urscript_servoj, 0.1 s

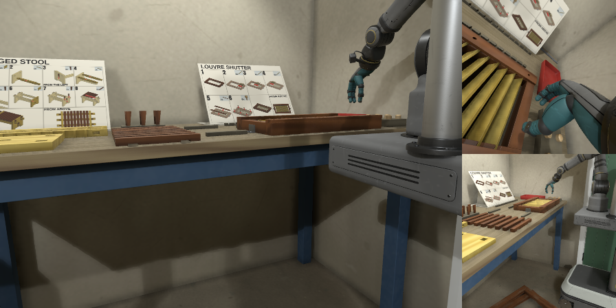R joints 76 21 61 111 -33 24 18, 502 -150 896, -1 1 -100, 97 -25 -1, 46, tips 13 10 105, 18 68 105, 4 69 105. Torso joints 455. Base. Camera -389 582 893, 94 -29 -17, -30 -95 -2
servoj([1.3192, 0.3733, 1.0598, 1.9424, -0.5843, 0.4191, 0.3204])
rq_move(109)
set_thumb([0.013, 0.010, 0.105])
set_index([0.018, 0.068, 0.105])
set_middle([0.004, 0.069, 0.105])
set_torso([0.455])
set_base([0.000, 0.000, 0.0000])

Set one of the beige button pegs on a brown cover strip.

servoj([1.1859, 0.4456, 0.9097, 1.8251, -0.6666, 0.4461, 0.4024])
set_base([0.000, 0.000, 0.0006])
